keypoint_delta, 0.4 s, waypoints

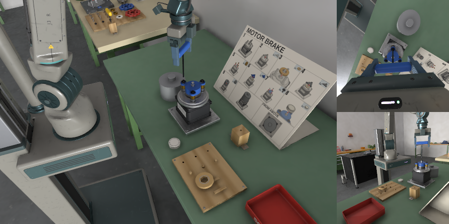R 12 454 746, -1 100 1, 48 0 88, 84. Base. Camera 737, -6 70 72, 100 8 0

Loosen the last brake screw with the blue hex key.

R504492492456499577544501423 B500500500
